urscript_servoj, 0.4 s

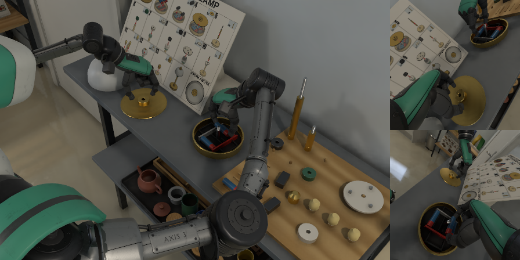R joints 82 32 -60 67 96 -77 -51, 617 -115 34, 0 0 -100, 19 98 0, 29, tips 15 16 125, 15 75 125, 6 45 62, -10 43 56, -22 41 51. L joints 64 45 -48 103 60 -71 12, 577 143 25, 0 0 -100, -85 53 0, 29, tips 15 -17 124, 15 -77 125, 6 -44 75, -10 -40 66, -21 -39 59. Torso joints 196. Base. Camera -13 -540 770, 55 45 -71, 64 -77 1
servoj([1.4231, 0.5562, -1.0453, 1.1718, 1.6716, -1.3457, -0.8882]) # right
rq_move(178) # right
set_thumb([0.015, 0.016, 0.125]) # right
set_index([0.015, 0.075, 0.125]) # right
set_middle([0.006, 0.045, 0.062]) # right
set_ring([-0.010, 0.043, 0.056]) # right
set_little([-0.022, 0.041, 0.051]) # right
servoj([1.1095, 0.7906, -0.8364, 1.7927, 1.0425, -1.2466, 0.2162]) # left
rq_move(179) # left
set_thumb([0.015, -0.017, 0.124]) # left
set_index([0.015, -0.077, 0.125]) # left
set_middle([0.006, -0.044, 0.075]) # left
set_ring([-0.010, -0.040, 0.066]) # left
set_little([-0.021, -0.039, 0.059]) # left
set_torso([0.196])
set_base([0.000, 0.000, 0.0000])

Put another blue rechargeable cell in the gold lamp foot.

servoj([1.4074, 0.5498, -1.0460, 1.1586, 1.6686, -1.3374, -0.9119]) # right
rq_move(219) # right
set_thumb([0.016, 0.028, 0.123]) # right
set_index([0.016, 0.063, 0.123]) # right
set_little([-0.021, 0.041, 0.051]) # right
set_ring([-0.010, -0.040, 0.065]) # left
set_little([-0.021, -0.040, 0.060]) # left
set_base([0.000, 0.000, 0.0002])
